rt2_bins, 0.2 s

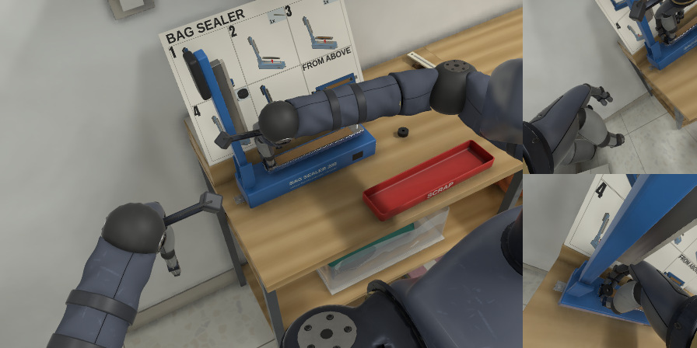R 579 98 89, 0 0 -100, 98 -18 0, 20, tips 15 30 124, 24 65 125, 6 65 125, -10 41 65, -21 39 58. L 395 359 184, 0 0 -100, -100 0 0, 70, tips 15 -4 125, 24 -89 126, 6 -89 125, -10 -40 66, -22 -39 60. Base. Camera -74 310 810, 64 -19 -74, -41 -90 -12

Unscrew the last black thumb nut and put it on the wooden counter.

0 128 128 128 128 128 207 244 128 129 128 127 127 127 128 127 128 128 128 128 128 128 128 128 128 128 128 128 128 68 128 128 128 128 128 128 128 128 128 128 128 128 128 128 128 128 128 128
